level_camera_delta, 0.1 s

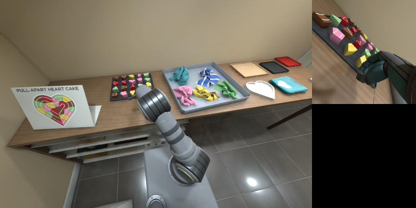R -125 622 565, -2 99 12, -17 -12 98, 12, tips 13 28 104, 18 52 105, 4 54 105. Base. Head -10 52. Camera 696, 0 79 62, 100 0 0

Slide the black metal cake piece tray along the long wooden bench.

R467522534497499500489t501510497i500493498m500498499 B500500500
